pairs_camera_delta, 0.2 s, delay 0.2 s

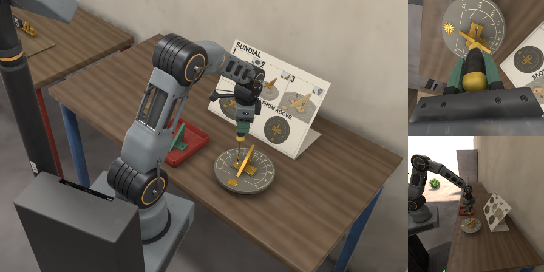R 123 -35 1411, -3 74 67, 6 -67 74, 29. Base. Camera 1982, 3 -74 -67

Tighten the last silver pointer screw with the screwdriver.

position x=-1 y=+2 z=+6 rotation rx=+1.4 ry=-27.1 rz=-24.7 grip=-29 | base forward=+0 left=+0 turn_left=+0.0
